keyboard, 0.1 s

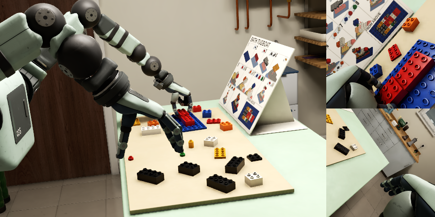R -49 275 737, 0 100 0, 97 0 23, 81, tips 13 -10 103, 18 89 104, 3 89 105, -11 90 102. L 33 446 1540, 0 100 0, -98 0 -21, 17, tips 12 -18 105, 12 -58 106, 6 -37 58, -8 -34 52. Base. Camera 490, -2 27 96, 100 8 0

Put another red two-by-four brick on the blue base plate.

L> f1 x16 thumb 0 -2 -1 index 0 2 -1 middle 0 0 -2
